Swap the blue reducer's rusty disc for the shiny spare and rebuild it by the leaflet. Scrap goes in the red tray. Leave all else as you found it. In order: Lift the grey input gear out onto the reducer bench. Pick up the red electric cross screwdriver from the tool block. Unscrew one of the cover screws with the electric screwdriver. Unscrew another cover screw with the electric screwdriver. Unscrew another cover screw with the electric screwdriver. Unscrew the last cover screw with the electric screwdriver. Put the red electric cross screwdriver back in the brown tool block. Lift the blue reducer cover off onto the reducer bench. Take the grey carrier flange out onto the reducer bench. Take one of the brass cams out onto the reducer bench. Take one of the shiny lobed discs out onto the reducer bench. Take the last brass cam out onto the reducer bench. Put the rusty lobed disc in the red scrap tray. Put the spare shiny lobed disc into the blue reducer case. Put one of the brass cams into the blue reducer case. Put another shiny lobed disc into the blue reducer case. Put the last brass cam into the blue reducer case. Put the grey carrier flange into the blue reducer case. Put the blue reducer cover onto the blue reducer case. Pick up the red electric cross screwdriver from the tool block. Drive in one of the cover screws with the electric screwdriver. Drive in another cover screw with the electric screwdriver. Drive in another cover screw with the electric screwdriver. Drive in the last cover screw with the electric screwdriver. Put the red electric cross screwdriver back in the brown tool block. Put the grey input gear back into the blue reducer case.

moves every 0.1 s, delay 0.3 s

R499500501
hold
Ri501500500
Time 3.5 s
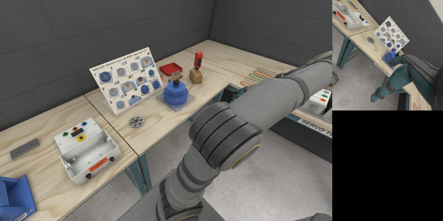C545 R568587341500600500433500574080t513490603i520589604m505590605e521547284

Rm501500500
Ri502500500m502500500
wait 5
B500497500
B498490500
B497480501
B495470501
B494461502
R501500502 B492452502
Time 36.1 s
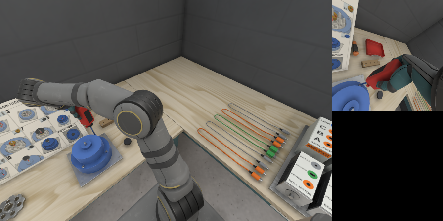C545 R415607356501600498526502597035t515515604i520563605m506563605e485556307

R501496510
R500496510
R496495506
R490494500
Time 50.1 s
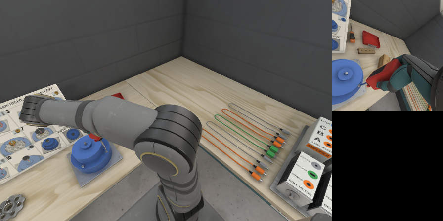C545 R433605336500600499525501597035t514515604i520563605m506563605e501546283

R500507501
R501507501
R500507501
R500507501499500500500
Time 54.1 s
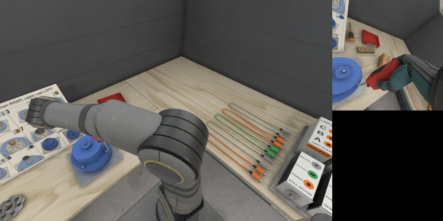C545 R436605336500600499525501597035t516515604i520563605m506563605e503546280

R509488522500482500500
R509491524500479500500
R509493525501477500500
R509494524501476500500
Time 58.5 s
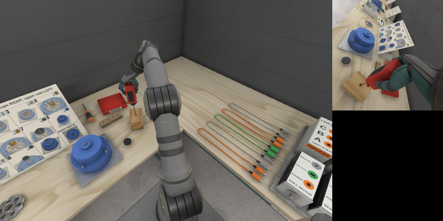C545 R458607391501600501402501482035t516515604i520563605m506562605e498562321

R500508500
R500517500
R500524500
R500526500
R500525500
R500519500
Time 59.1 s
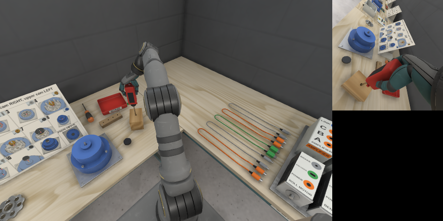C545 R458610391501600501402501482035t516515604i520563605m506562605e497562321

R501514500
hold
hold
R500499500
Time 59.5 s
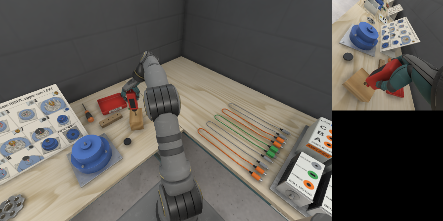C545 R458619391501600501402501482035t516515604i520563605m506562605e497563322

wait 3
R500500500t502528492i499486497m499487496
Rt500510499i500495500m500495499
Rt500499500i500501500m500501500
Rt500499500i500501500m500501500
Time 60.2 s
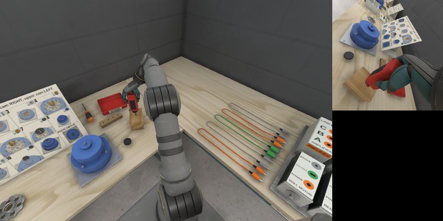C545 R458621391501600501402501482035t516515604i520563605m506562605e497563322

Rt500499500i500502500m500502500
R500499500t500499500i500502500m500502500
Rt499494500i500506500m500506500
Rt498490499i500511500m500511500
Rt497492500i500508500m500508500
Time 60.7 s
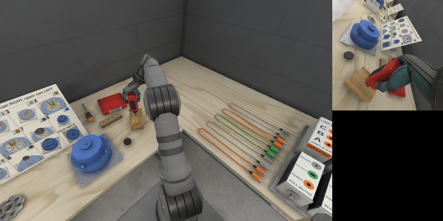C545 R458621391501600502402501482041t517512605i520566605m506565605e497563322

Rt497496500i500503500
R500499500t498500500
R500494500
R500487500m499500500
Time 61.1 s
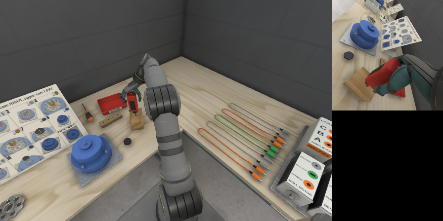C545 R458621391501600502402501482059t514503604i520575606m506574605e497563322

R500473500
R500462499
R500454499
R500454499
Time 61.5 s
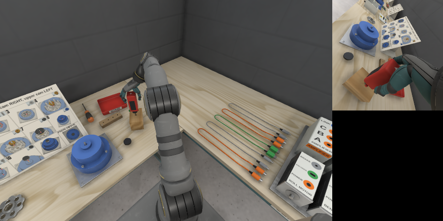C545 R458619391501600502402501482058t513504604i520575606m506574605e497563322

R500462500
R500473500
R500486500
R500494500
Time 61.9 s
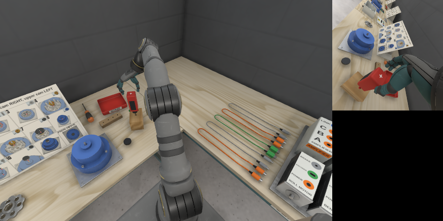C545 R458604391501600502402501482058t513504604i520574606m505574605e498562321

hold
hold
hold
hold
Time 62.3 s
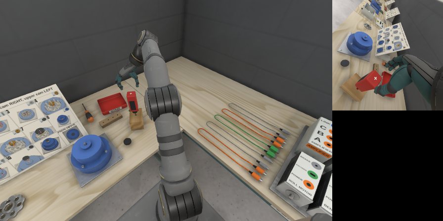C545 R458599390501600501402501482058t513504604i520574606m505574605e498562322

R499500500
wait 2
B499503500
R500500501 B495511500
B489523500
B484535501
B480545501
